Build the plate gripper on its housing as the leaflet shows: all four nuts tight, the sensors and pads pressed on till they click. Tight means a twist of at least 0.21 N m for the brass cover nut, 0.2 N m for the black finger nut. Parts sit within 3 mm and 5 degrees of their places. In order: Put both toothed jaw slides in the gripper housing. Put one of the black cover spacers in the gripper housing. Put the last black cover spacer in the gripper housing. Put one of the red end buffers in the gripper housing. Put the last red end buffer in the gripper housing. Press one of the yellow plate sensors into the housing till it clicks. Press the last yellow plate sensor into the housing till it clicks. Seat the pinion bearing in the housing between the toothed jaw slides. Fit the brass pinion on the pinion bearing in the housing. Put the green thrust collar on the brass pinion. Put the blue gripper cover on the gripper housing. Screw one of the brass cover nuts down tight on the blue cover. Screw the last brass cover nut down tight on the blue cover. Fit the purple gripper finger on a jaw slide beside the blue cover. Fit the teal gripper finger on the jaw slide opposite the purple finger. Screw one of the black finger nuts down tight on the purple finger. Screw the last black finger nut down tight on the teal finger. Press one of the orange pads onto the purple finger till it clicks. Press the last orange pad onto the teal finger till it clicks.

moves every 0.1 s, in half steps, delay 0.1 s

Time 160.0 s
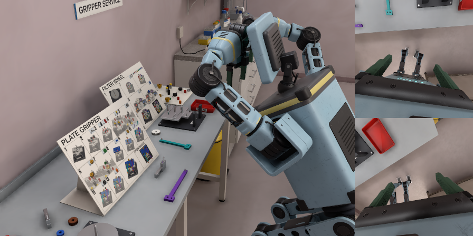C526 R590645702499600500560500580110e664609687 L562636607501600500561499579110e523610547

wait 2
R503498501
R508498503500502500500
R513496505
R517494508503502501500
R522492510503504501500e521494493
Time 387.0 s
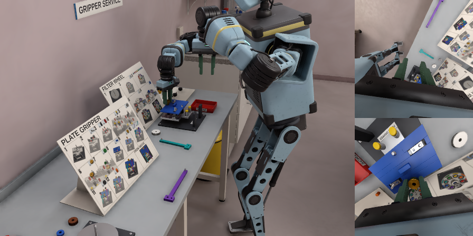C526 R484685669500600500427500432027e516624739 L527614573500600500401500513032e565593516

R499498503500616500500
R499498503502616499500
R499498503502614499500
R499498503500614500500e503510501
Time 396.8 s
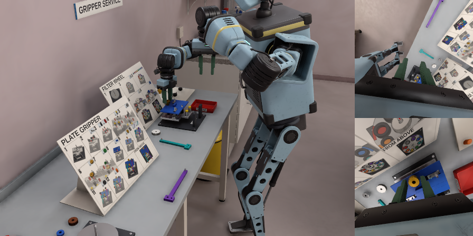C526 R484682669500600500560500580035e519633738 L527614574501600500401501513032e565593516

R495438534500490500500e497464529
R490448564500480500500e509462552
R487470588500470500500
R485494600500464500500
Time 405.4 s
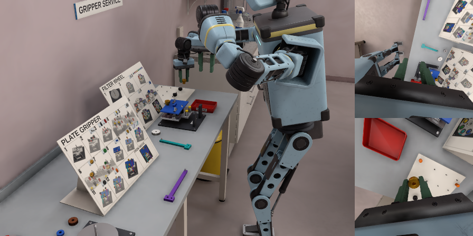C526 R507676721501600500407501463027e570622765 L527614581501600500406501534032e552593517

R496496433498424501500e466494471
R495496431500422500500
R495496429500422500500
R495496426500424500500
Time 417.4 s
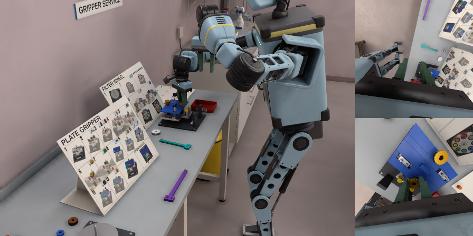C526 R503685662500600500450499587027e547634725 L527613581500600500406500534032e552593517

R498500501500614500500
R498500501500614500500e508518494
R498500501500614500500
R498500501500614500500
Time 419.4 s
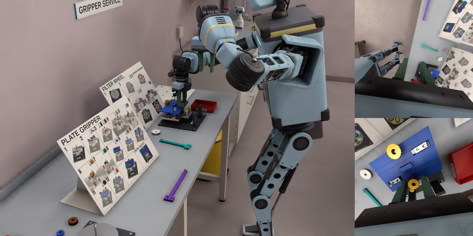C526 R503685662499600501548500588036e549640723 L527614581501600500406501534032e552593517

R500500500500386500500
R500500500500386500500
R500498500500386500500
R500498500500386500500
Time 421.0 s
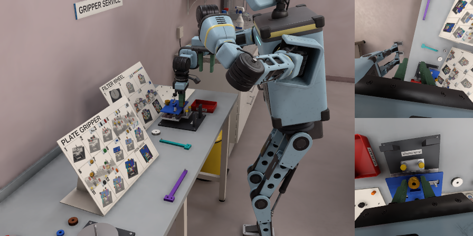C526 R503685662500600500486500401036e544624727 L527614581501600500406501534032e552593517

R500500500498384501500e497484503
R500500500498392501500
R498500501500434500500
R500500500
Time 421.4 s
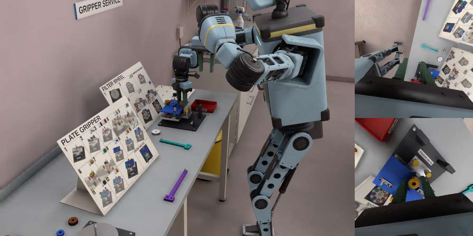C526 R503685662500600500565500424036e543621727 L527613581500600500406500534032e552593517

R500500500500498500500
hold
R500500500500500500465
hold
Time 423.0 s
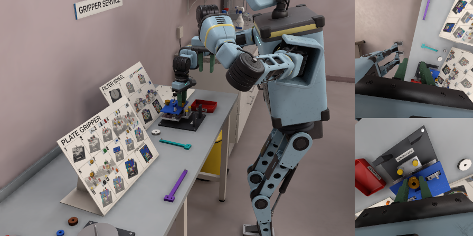C526 R503685662499600500431500427027e545625727 L527613581501600500406501534032e552593517

R498500501500614500500
R498500501500614500500
R498500501500614500500e503512497
R498500501500616500500
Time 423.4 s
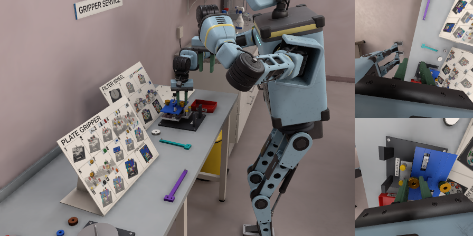C526 R503685662499600500400499506027e546629726 L527613581500600500406500534032e552593517

R498500501500614500500
R498500501500614500500
R498500501500616500500e505516496
R498500501499616498500
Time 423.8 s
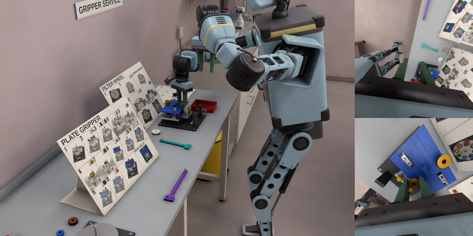C526 R503685662499600500440499580027e547633726 L527613581500600500406500534032e552593517

R498500501499614498500
R498500501500614500500
R498500501500614500500e506518495
R498500501500614500500
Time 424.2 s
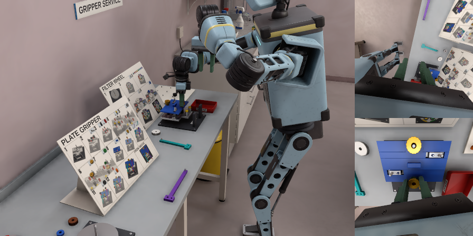C526 R503685662500600500523500597027e548638724 L527613581500600500406500534032e552593517

R498500501500616500500
R498500501500616500500
R498500501500614500500e509520489
R498500501500614500500
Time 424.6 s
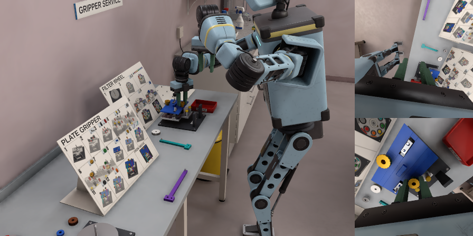C526 R503685662500600500590500544027e550643722 L527613581500600500406500534032e552593517

R500500503500606500510
R500500503500566500508
R498500501500524500500
hold
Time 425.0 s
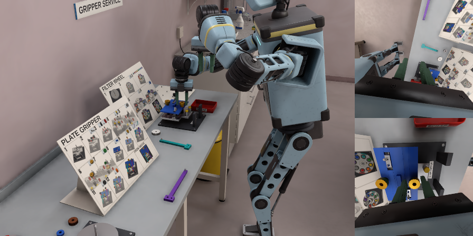C526 R503685663500600500599500484035e552647720 L527613581500600500406500534032e552593517

R502500499500490500500
R502500499500450500500
R500500500500408500500e489474515
R500500500500388500500
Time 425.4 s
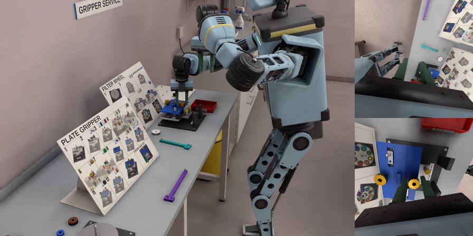C526 R503685662500600500600500510035e552646720 L527614581501600500406501534032e552593517

R500498500500386500500
R502500499499386498500
R500500500499386498500
R500500500500386500500e489472512
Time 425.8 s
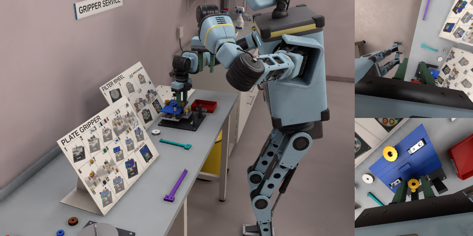C526 R503685662500600500557500582035e550641723 L527614581501600500406501534032e552593517

R500500500500386500500
R500498500500386500500
R500498500500384500500
R500500500500384500500
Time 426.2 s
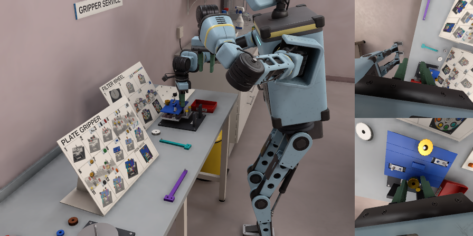C526 R503685662500600501474499596035e548635725 L527614581501600500406501534032e552593517

R499500498500386500500
R500500500500386500500e492478506
R500500500500386500500
R500500500500386500500
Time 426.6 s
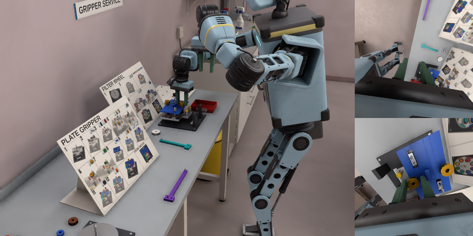C526 R503685663499600501409499541035e546631726 L527614581501600500406501534032e552593517

R500498500499386498500
R500500500500386500500
R500500500500386500500e494480502
R500500500500386500500
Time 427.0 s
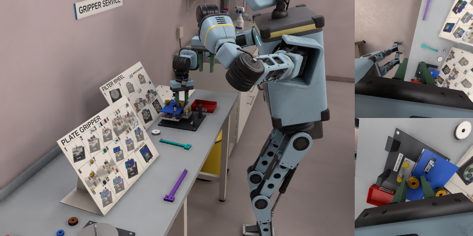C526 R503685662500600500410500457035e545628727 L527613581500600500406500534032e552593517

R500500500500386500500
R500500500500386500500
R500500500500384500500
R500498500500384500500e497482503
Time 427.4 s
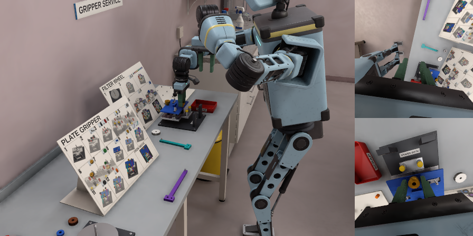C526 R503685662500600501475501403035e544625727 L527613581500600500406501534032e552593517

R500500500500386500500
R500500500499386498500
R500500500499394498500
R500500500498434501500
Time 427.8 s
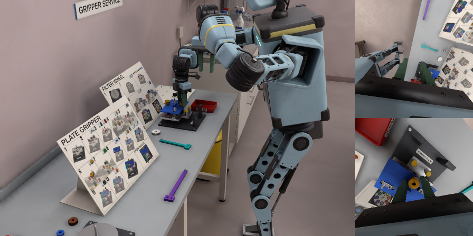C526 R503685662500600501558500418035e543622727 L527614581501600500406501534032e552593517

R500500500
R500500500500496500500
hold
hold
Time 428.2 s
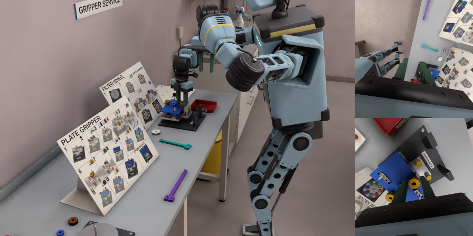C526 R503685662500600500573500431035e543621727 L527613581500600500406501534032e552593517

R500500500500502500465
hold
hold
hold
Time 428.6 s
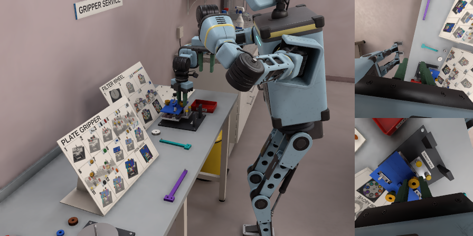C526 R503685662500600500572500431027e543621727 L527613581500600500406500534032e552593517

R500500500500508500500
R500500500500548500500e500498500
R500500500500592500500
R500500500500610500500
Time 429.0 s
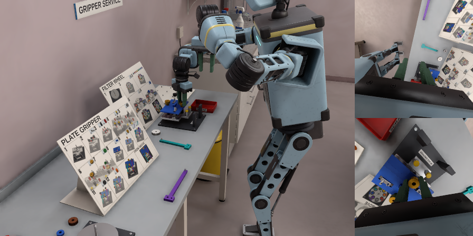C526 R503685662500600500552500415027e543621727 L527613581500600500406500534032e552593517

R500500500500614500500
R500500500500616500500e502508499
R500500500500616500500
R500500500500614500500
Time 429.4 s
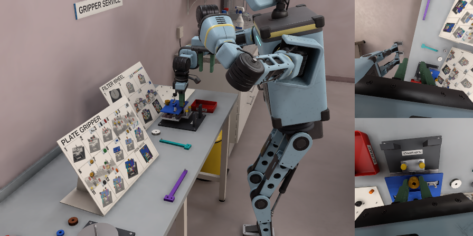C526 R503685662499600500469500405027e544624727 L527613581500600500406500534032e552593517

R498500501500614500500
R498500501500614500500
R498500501500614500500e503510497
R498500501500616500500
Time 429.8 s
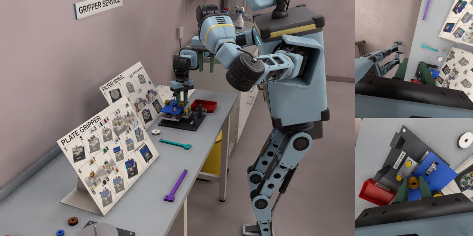C526 R503685662499600500407500463027e545627727 L527613581500600500406500534032e552593517

R498500501500616500500
R498500501500614500500
R498500501500614500500e503514497
R498500501500616500500
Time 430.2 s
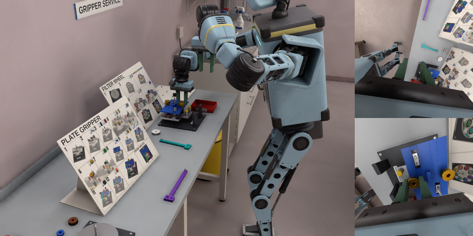C526 R503685662499600500412499547027e546631726 L527614581500600500406500534032e552593517

R498500501500616500500
R498500501500614500500
R498500501500614500500e507516496
R498500501500614500500
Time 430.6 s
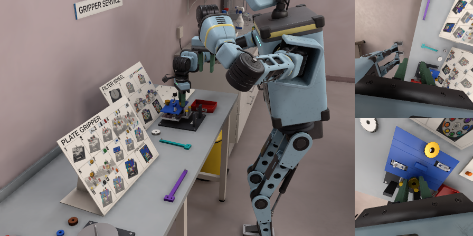C526 R503685662500600501480499598027e547635725 L527613581500600500406500534032e552593517

R498500501500614500500
R498500501500616500500
R498500501500616500500e508522494
R498500501500614500500
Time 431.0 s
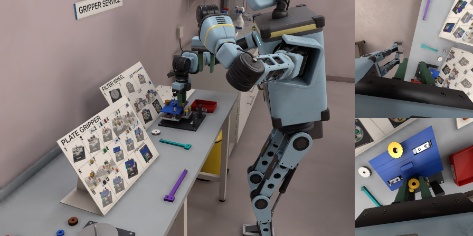C526 R503685662500600500562500578027e549640723 L527614581500600500406500534032e552593517

R498500501500614500500
R498500501500616500500
R498500501500608500510e509520489
R500500503500566500508
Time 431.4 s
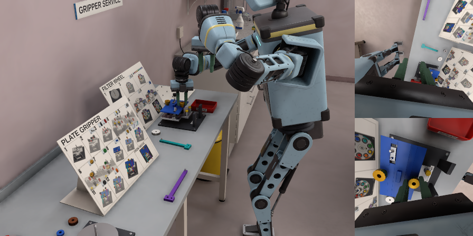C526 R503685662500600500600500503027e551645720 L527613581500600500406500534032e552593517

R500500503500522500500
hold
R500500497500492500500
R500500497500450500500
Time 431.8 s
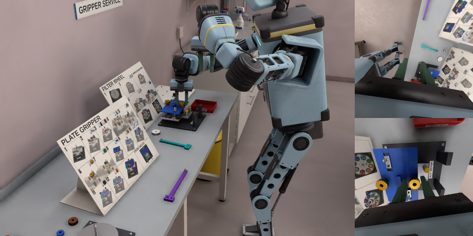C526 R503685663500600500599500484035e552647720 L527614581500600500406501534032e552593517

R502500499500406500500
R500500500500388500500
R500500500500386500500e489470515
R500500500500386500500
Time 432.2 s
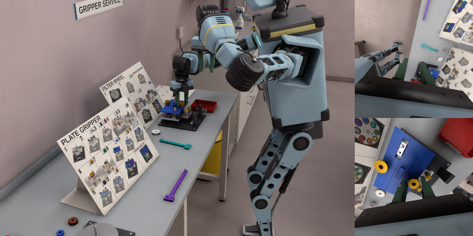C526 R503685662500600500586500551035e550643722 L527614581501600500406501534032e552593517

R500498500500384500500
R500500500499384498500
R500500500500386500500
R500500500500386500500
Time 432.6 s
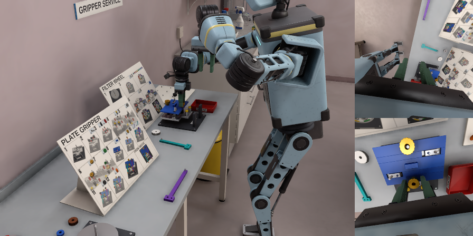C526 R503685662500600500516500599035e548638724 L527614581501600500406501534032e552593517

R500498500500384500500e491474508
R500500500500384500500
R500500500500386500500
R500500500500386500500
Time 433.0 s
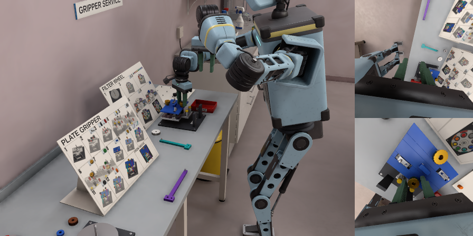C526 R503685662500600500434499575035e547633726 L527614581501600500406501534032e552593517

R500498500500384500500
R500500500500384500500e493478504
R499500498500384500500
R500500500500386500500
